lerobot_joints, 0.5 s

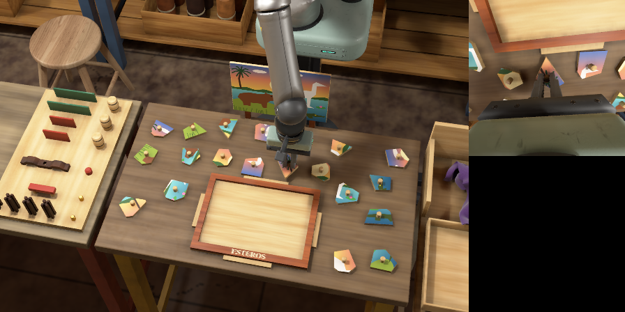R joints 8 41 20 112 -26 31 31, 511 69 34, 0 0 -100, 0 -100 0, 11. Torso joints 587. Base. Camera 1502 222 1480, -55 -17 -81, -22 97 -5
{"j1.pos": 7.9, "j2.pos": 41.4, "j3.pos": 20.2, "j4.pos": 112.1, "j5.pos": -26.4, "j6.pos": 30.8, "j7.pos": 30.6, "grip.pos": 10, "t1.pos": 587.2, "forward.pos": 0.0, "left.pos": 0.0, "turn_left.pos": 0.0}

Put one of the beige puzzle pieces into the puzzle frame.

{"j1.pos": 12.6, "j2.pos": 41.4, "j3.pos": 19.8, "j4.pos": 105.7, "j5.pos": -22.3, "j6.pos": 37.0, "j7.pos": 29.3, "grip.pos": 7, "t1.pos": 587.3, "forward.pos": 0.0, "left.pos": 0.2, "turn_left.pos": 0.0}
